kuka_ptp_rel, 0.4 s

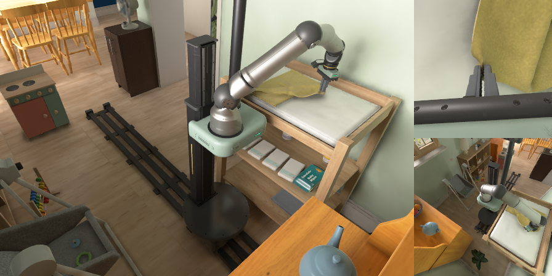R joints -47 44 43 87 -32 62 34, 186 556 953, 0 0 -100, -90 44 0, 4. Torso joints 511. Base. Camera 740 -731 1689, -57 50 -65, 66 75 1

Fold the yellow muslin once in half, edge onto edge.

PTP_REL {A1 -1.06, A2 0.04, A3 1.64, A4 -1.34, A5 -0.50, A6 1.98, A7 1.84}
GRIP(0.0)
